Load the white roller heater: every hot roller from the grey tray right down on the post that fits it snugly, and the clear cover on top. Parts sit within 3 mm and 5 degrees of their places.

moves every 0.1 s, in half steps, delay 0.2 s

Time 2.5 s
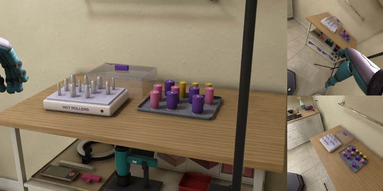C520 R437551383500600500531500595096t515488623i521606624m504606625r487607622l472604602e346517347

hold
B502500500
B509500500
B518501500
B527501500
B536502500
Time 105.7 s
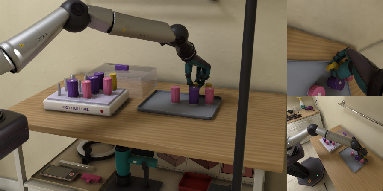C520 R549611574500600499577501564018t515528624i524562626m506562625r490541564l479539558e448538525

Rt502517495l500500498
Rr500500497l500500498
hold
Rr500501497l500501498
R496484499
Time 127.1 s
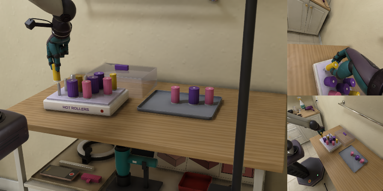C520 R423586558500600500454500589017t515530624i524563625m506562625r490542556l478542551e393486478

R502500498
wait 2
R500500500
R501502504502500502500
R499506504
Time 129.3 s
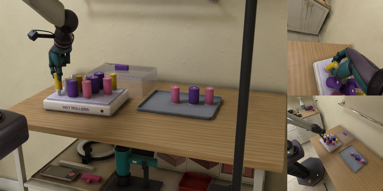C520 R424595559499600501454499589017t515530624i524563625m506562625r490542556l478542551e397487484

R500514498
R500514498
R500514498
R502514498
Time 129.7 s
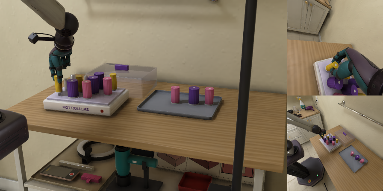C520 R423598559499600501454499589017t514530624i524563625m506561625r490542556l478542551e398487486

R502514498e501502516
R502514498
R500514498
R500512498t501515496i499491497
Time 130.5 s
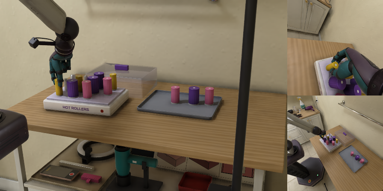C520 R424601559499600501454499589017t514529624i524562625m506561625r490542556l478542551e399488489

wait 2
Rt501515496i499493498m500493497
Rt500507499i499497499m500497499
Rt500499500i500501500m500501500
Rt500498500i500503500m500503500
Rt500496500i500504500m500504500
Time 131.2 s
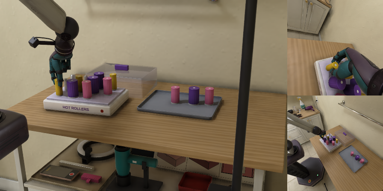C520 R424600559499600501454499589019t514528624i524563625m506561625r490542556l478542551e398488489

Rt500493500i500507500m500510500r500498502l500499501
Rt501495500m500508500r500498506l501498505
Rl500499503
Rl501499506
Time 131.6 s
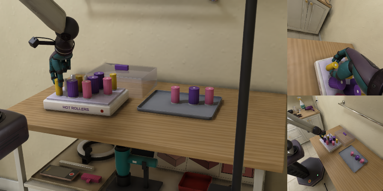C520 R424600559499600501454499589031t514523624i524569625m506569625r490541557l478541552e398488489

Ri500501500r500500502
Rr500500502
Rm501500500r500500502
Rr500500502l500499501
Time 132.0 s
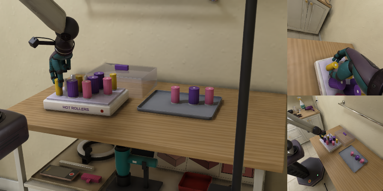C520 R424600559499600501454499589035t515521624i524571625m506572625r490540563l479540558e399488489

Rr500500502
Rr500500502
R500496498t500497500i500503500m500503500
R500480498
R502460500i500503500
R502436500
R515424501
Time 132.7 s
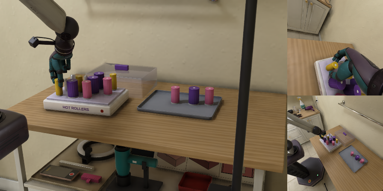C520 R424600559499600501454499589039t515519624i524574625m507574625r490540566l479539559e398487488

R545432501500502500500
R582450504500506500500
R609470504500510500500
R621484504498512500500
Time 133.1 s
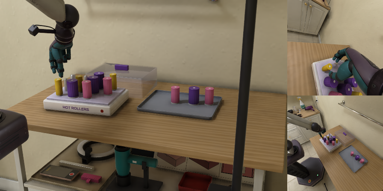C520 R425590559500600501454499589041t515519624i524575625m507575625r490540566l479539559e395486483

R623492504498512500500
R625496503500512500500
R627498505500512500500
R628500507500512500500
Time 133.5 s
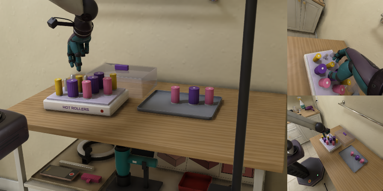C520 R443586560499600501459499591041t515519624i524575625m507575625r490540566l479539559e401488489

R628500507500512498500
R628500507500512498500
R630500506500512498500
R628502507500514500500
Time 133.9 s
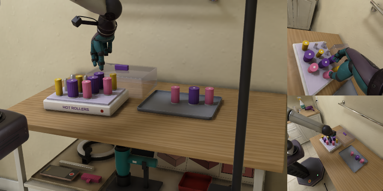C520 R463586561499600500465499594041t515519624i524575625m507575625r490540566l479539559e411492497

R626506507500514500500e574550544
R624508506500512500500e575554540
R624512506500512498500e577560536
R626514505500512498500e581566528
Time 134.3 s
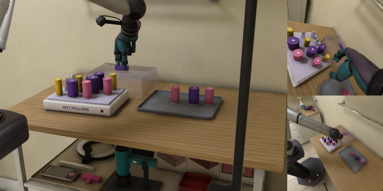C520 R484586562499600500472500596041t515519624i524575625m507575625r490540566l479539559e422499504

R624516506502512498500e584572524
R622522508502512498500
R618532507502512500500
R611544506500512500500
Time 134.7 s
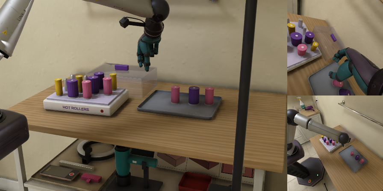C520 R504588564500600499478500598041t515519624i524575625m507575625r490540566l479539559e435509509

R596554503500512500500
R576560501
R549558502502506498500
R529548500
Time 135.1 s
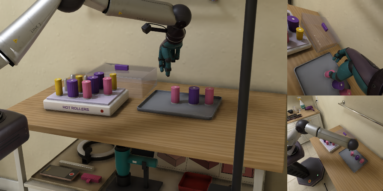C520 R522594565499600499484500599041t515519624i524575625m507575625r490540566l479539559e449523511

R513530502
hold
hold
hold
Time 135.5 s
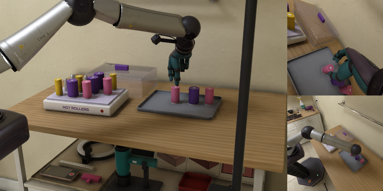C520 R529603565500600500487500599041t515519624i524575625m507575625r490540566l479539559e455531511

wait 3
R496498499
hold
hold
R496496499
hold
hold
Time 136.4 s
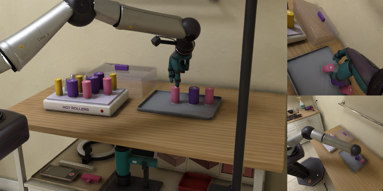C520 R529603565500600500487500599041t515519624i524575625m507575625r490540566l479539559e455532511

R499504496
R503512493
R503522493
R501530496
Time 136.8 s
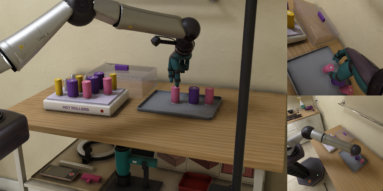C520 R529604565500600500487500599041t515519624i524575625m507575625r490540566l479539559e455531511

R500532498
R498532498
R498522498
hold
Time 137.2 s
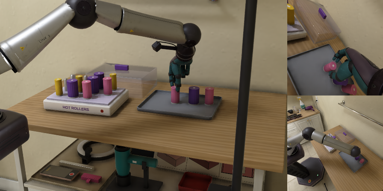C520 R530608564500600500487500599041t515519624i524575625m507575625r490540566l479539559e456533511

hold
hold
hold
Rt500506500i500496500m500495500
hold
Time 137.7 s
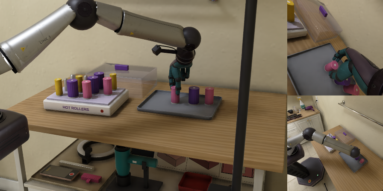C520 R530611564500600500487500599041t515519624i524575625m507575625r490540566l479539559e456534511

Ri500496500m500495500
Rt500504500i500496500m500495500
Rt500504500i500496500m500495500
Rt500504500i500496500m500495500
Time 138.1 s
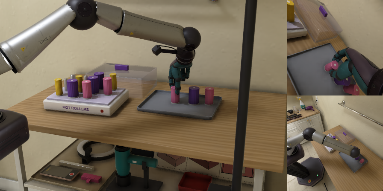C520 R530611564500600500487500599031t515524624i524571625m507569625r490540566l479539559e456534511

Rt500499500i500496500m499500500
Rt500504499i500499500m500498499
Rt501512497i499497499m500495498r500500498l500501498
Rt501517495i499495498m500493497r500500497l501500497
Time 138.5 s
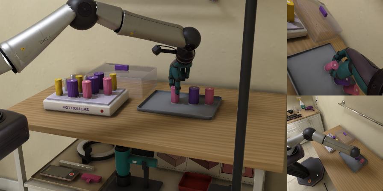C520 R530611564500600500487500599028t515524625i524567625m506567626r490540566l479539559e456534511

Rt501512497i499495499m499494498l501501497
Ri499494499m499493498r500500497l501501497
Rt501511498r500500497
Ri499493498r500500497l500500498
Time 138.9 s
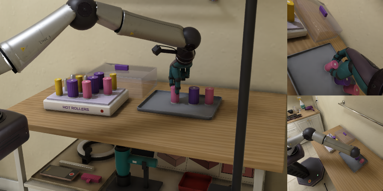C520 R530611564500600500487500599025t515528624i524568625m506566625r490540563l479539556e456534511

Rr500500497l500500498
hold
R498496498t500513497i499495499m500495498r500501497l500501498
R496482499
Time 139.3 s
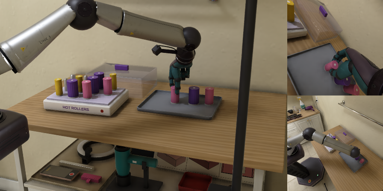C520 R530611564500600500487500599024t515527624i524567625m506565625r490540559l479540553e456534511

R494466499
R491442498t500512497r499501499l500501499e484478503
R485422499
R480402502500496500500
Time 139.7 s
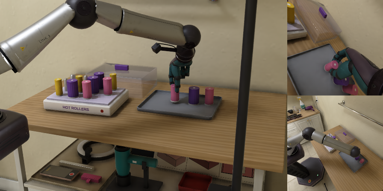C520 R529608564500600500487500599024t515527624i523568625m506566625r491541557l479541552e456533511

R470388504500492500500r500501499
R458382506500490500500
R447384509500488500500
R425400513500486500500
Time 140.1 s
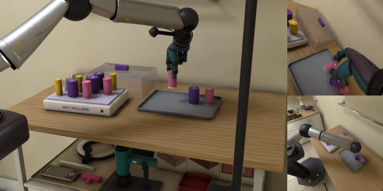C520 R527593565500600500485500599024t515527624i523568625m506566625r490542556l478542551e452527511

R409418514498486500500
R391438516498486500500
R381452518500486500500e414428499
R376468521500486500500e412432497
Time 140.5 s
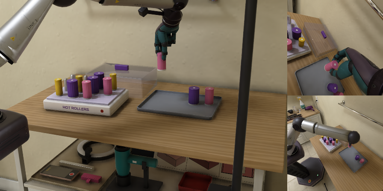C520 R515578567500600500478500597024t515527624i523568625m506566625r490542556l478542551e444517510

R374480521500486502500t500514496i500493498m500494498r500501500e415440495
R372488522500486502500m500493498
R373494519500486500500t500515496i499492498
R371500520500486500500
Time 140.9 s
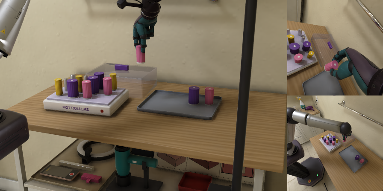C520 R494573571500600500470500595024t515528624i524568625m506566625r490543556l478542551e427504509

R371504520500486500500
R372508522500486500500
R374510521500486500500t501510497i499494499m501495498
R376518521500486500500
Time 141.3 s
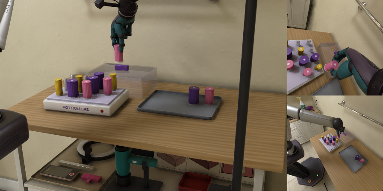C520 R473574575500600500462500593024t514528624i524568625m506565625r490543556l478542551e416497505

R380526520500486502500
R391536518500488502500t501511497
R407544513e469492496
R433546510500496500500
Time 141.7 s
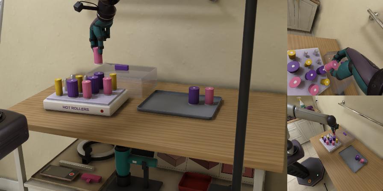C520 R456577578500600500456500590024t514527624i524568625m507566625r490543556l478542551e410494502

R456544505
R478530500
hold
R498506498
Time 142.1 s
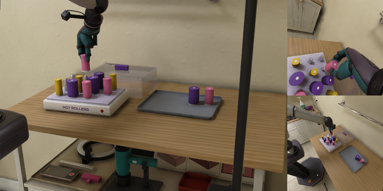C520 R446584580500600500454500589024t515527624i524568625m507566625r490543556l478542551e405493502

hold
hold
hold
hold
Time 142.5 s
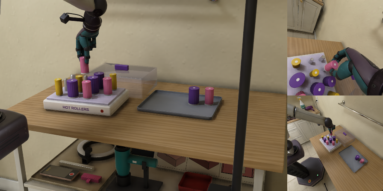C520 R445585580500600500454500589024t515527624i524568625m507566625r490543556l478542551e405493503

hold
R502498498
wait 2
R502502498
R504506497502500502500
R504510497
R504512497
R502514498
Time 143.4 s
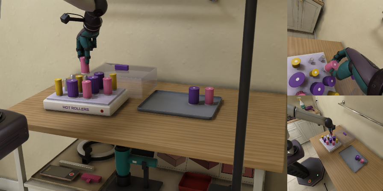C520 R445586580500600500454500589024t515527624i524568625m507566625r490543556l478542551e406493503

R502514498t502511498
R502514498
R500514498500500502500
R500514498
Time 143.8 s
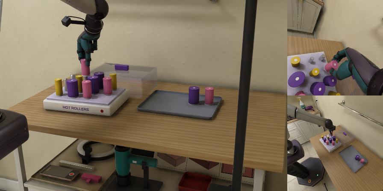C520 R446588580500600501454499589024t515527624i524568625m507566625r490543556l478542551e407494504

R500516498
R500516498
R500514498
R500514498
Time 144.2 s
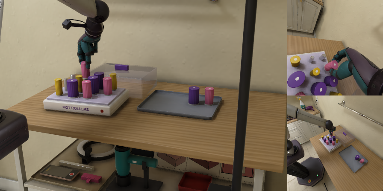C520 R446590580499600501454498589024t516527624i524568625m507565625r490543556l478542551e408494505

R499514496
R499514496
R501514496
R501514496
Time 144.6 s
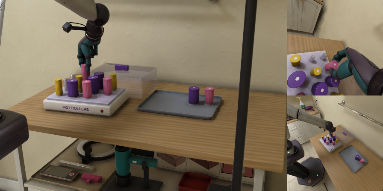C520 R446593580499600501454499589024t516527624i524568625m507565625r490543556l478542551e409495506

R502514498
R502514498
R500514498t500512497i499493498m499494498
R500514498
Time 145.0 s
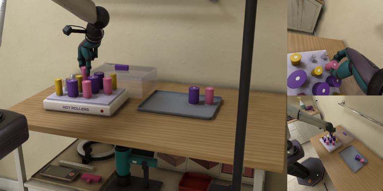C520 R446595580499600501454498589024t516527624i524568625m507565625r490543556l478542551e409495506

R500514498t500514496i499492498
R502514498
R502514498t500514496i499491498m500493498
R500514498t500514496
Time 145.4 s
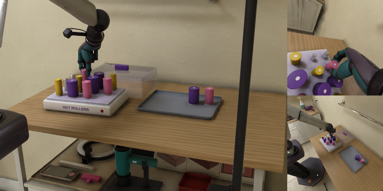C520 R446598580499600501454498589024t515528624i524568625m506565625r490543556l478542551e410496507

R500514498t500515496m500493497
R500514498i498490497
hold
R500498498
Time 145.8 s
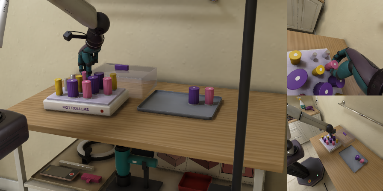C520 R446600580499600501454498589023t515528624i524568625m506565625r490543556l478542551e411497508

hold
hold
hold
hold
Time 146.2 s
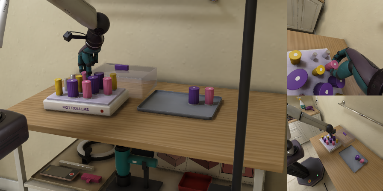C520 R446600580499600501454498589023t515528624i524568625m505565625r490543556l478542551e411497508

hold
Rt501511498i499493499m500496499
Rt500503500i500498500m500499500
Rt500499500i500501500m500501500
Rt500497500i500503500m500503500
Rt500494500i500505500m500506500
Rt500492500i500508500m500509500r500500503l500500503
Ri500504500m501506500r500498506l500499504
